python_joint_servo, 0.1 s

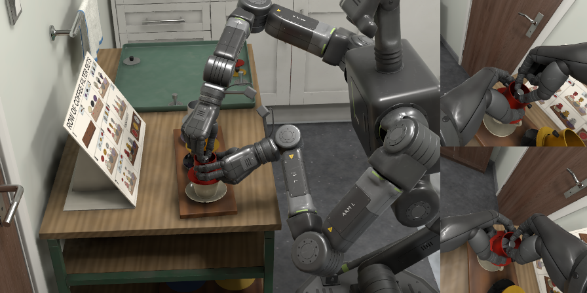R joints 119 29 -105 103 92 -46 23, 509 3 144, -1 0 -100, 59 81 0, 4, tips 14 33 124, 16 60 125, 7 44 65, -10 41 57, -22 41 52. L joints 49 14 -65 125 -26 -102 137, 507 4 120, 76 -51 -41, -56 -83 0, 51, tips 15 -14 124, 24 -80 125, 7 -80 125, -10 -43 56, -22 -42 51. Torso joints 178. Base. Camera 564 1388 1099, -6 -83 -56, -100 8 -2
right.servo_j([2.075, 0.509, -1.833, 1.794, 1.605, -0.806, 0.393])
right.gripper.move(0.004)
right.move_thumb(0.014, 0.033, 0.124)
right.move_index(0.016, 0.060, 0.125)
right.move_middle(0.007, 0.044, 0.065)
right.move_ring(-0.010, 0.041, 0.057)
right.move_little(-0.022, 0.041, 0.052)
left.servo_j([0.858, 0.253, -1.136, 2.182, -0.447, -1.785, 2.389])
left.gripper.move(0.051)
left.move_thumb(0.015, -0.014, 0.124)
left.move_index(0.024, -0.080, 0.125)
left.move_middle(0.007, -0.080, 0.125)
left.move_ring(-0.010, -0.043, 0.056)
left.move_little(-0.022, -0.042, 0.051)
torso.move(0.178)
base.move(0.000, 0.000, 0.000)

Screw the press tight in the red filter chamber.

right.servo_j([2.119, 0.456, -1.852, 1.889, 1.301, -0.972, 1.041])
right.gripper.move(0.000)
right.move_thumb(0.016, 0.045, 0.120)
right.move_index(0.018, 0.047, 0.121)
right.move_middle(0.007, 0.044, 0.063)
right.move_little(-0.021, 0.041, 0.051)
left.servo_j([0.859, 0.252, -1.134, 2.182, -0.448, -1.787, 2.386])
left.gripper.move(0.036)
left.move_thumb(0.015, -0.044, 0.117)
left.move_index(0.023, -0.065, 0.123)
left.move_middle(0.006, -0.066, 0.122)
torso.move(0.177)
